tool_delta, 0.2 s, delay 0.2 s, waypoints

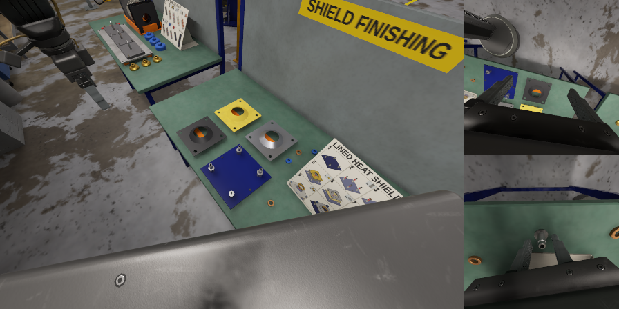R 645 739 -20, -16 98 14, -64 0 -77, 40. L -388 308 398, 0 100 0, -64 0 76, 110. Base. Head -10 58. Camera 772, 0 85 53, 100 0 0

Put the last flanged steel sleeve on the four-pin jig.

R501500509500500500500 L500500500500500500500 B500500500
